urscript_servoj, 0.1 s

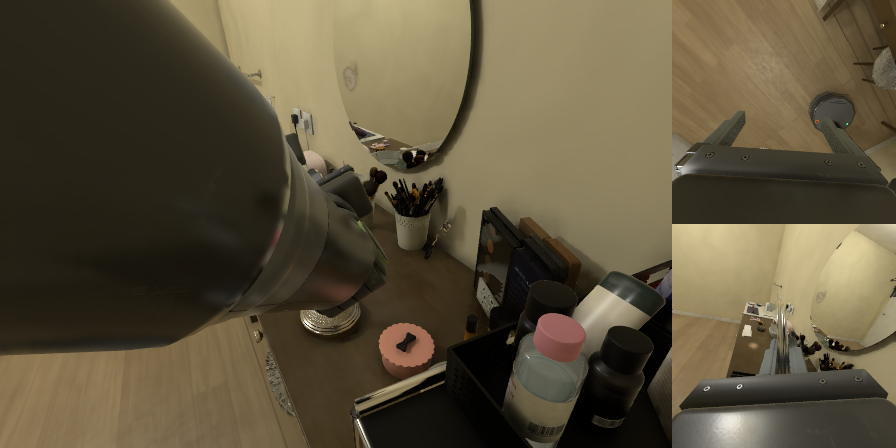R joints -47 79 104 -146 -47 6, 365 -466 310, 86 51 -3, 49 -80 35, 12. L joints -45 144 41 -22 91 143, 470 640 566, 0 0 -100, 0 -100 0, 110. Torso joints 804. Camera -22 -661 484, 80 33 -49, 33 -94 -9
servoj([-0.8169, 1.3834, 1.8175, -2.5412, -0.8197, 0.1124]) # right
rq_move(226) # right
servoj([-0.7914, 2.5055, 0.7220, -0.3798, 1.5823, 2.5016]) # left
rq_move(0) # left
set_torso([0.804])

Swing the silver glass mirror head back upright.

servoj([-0.8157, 1.3856, 1.8093, -2.5450, -0.8277, 0.1739]) # right
rq_move(236) # right
servoj([-0.7919, 2.5056, 0.7212, -0.3794, 1.5828, 2.5015]) # left
